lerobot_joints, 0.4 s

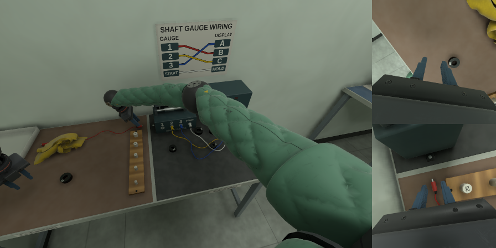R joints 78 -4 -105 49 -105 92 -33, 908 115 49, 0 -42 -91, -100 0 0, 34. L joints 61 85 -81 122 68 -74 90, 571 539 133, 9 10 -99, 76 -65 0, 35. Torso joints 826. Base. Camera 144 -10 738, 69 -16 -70, -22 -98 1
{"right_j1.pos": 77.8, "right_j2.pos": -4.1, "right_j3.pos": -104.6, "right_j4.pos": 48.8, "right_j5.pos": -104.9, "right_j6.pos": 92.0, "right_j7.pos": -33.3, "right_grip.pos": 31, "left_j1.pos": 61.0, "left_j2.pos": 85.3, "left_j3.pos": -81.4, "left_j4.pos": 121.8, "left_j5.pos": 68.2, "left_j6.pos": -73.6, "left_j7.pos": 90.0, "left_grip.pos": 32, "t1.pos": 826.1, "forward.pos": 0.0, "left.pos": 0.0, "turn_left.pos": 0.0}

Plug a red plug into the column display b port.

{"right_j1.pos": 76.7, "right_j2.pos": -5.0, "right_j3.pos": -105.4, "right_j4.pos": 46.9, "right_j5.pos": -105.6, "right_j6.pos": 90.4, "right_j7.pos": -35.4, "right_grip.pos": 24, "left_j1.pos": 61.0, "left_j2.pos": 85.3, "left_j3.pos": -81.4, "left_j4.pos": 121.8, "left_j5.pos": 68.2, "left_j6.pos": -73.6, "left_j7.pos": 90.0, "left_grip.pos": 32, "t1.pos": 826.1, "forward.pos": 0.1, "left.pos": 0.0, "turn_left.pos": 0.0}
